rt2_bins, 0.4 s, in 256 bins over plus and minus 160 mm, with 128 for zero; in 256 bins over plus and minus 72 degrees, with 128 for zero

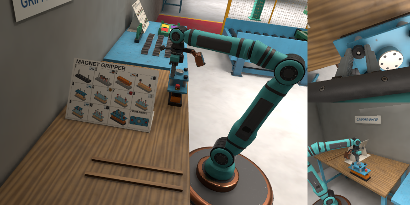R 403 -207 168, 0 0 -100, -25 -97 0, 24. Base. Camera 623 1075 745, -9 -85 -52, -99 4 11

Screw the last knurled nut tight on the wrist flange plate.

0 128 128 128 127 128 147 164 128 128 128
